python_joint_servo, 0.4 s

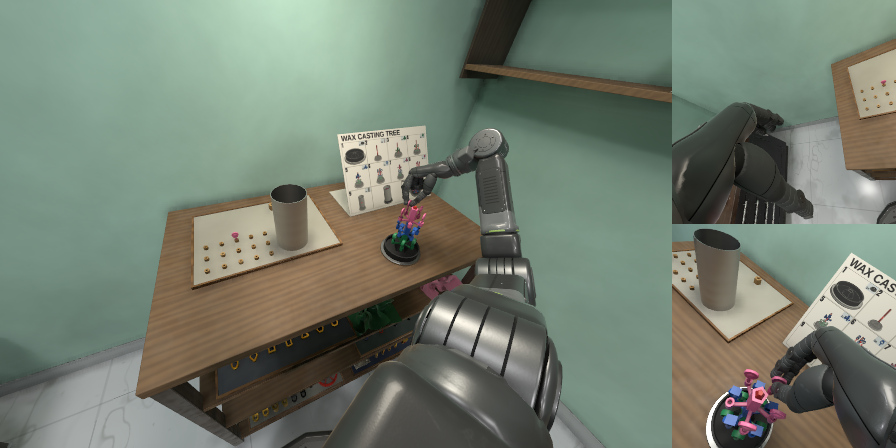R joints -13 61 72 85 85 -104 -20, 275 -634 177, 6 28 -96, 100 -3 5, 1, tips 15 38 124, 24 53 126, 6 54 125, -10 43 56, -22 42 51. L joints 139 20 -67 88 97 -116 71, 367 50 510, 0 1 -100, -100 0 0, 96, tips 15 12 123, 21 -106 124, 4 -106 125, -13 -107 122, -28 -104 102. Torso joints 250. Head -49 37. Camera 96 -68 530, 48 -60 -64, -75 -66 6
right.servo_j([-0.228, 1.058, 1.256, 1.485, 1.478, -1.815, -0.343])
right.gripper.move(0.001)
right.move_thumb(0.015, 0.038, 0.124)
right.move_index(0.024, 0.053, 0.126)
right.move_middle(0.006, 0.054, 0.125)
right.move_ring(-0.010, 0.043, 0.056)
right.move_little(-0.022, 0.042, 0.051)
left.servo_j([2.435, 0.348, -1.172, 1.532, 1.696, -2.020, 1.235])
left.gripper.move(0.096)
left.move_thumb(0.015, 0.012, 0.123)
left.move_index(0.021, -0.106, 0.124)
left.move_middle(0.004, -0.106, 0.125)
left.move_ring(-0.013, -0.107, 0.122)
left.move_little(-0.028, -0.104, 0.102)
torso.move(0.250)
head.move(-0.854, 0.639)

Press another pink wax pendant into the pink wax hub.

right.servo_j([-0.230, 1.030, 1.242, 1.490, 1.469, -1.797, -0.363])
right.gripper.move(0.000)
right.move_thumb(0.016, 0.047, 0.121)
right.move_index(0.022, 0.047, 0.124)
right.move_middle(0.006, 0.049, 0.123)
right.move_little(-0.021, 0.041, 0.051)
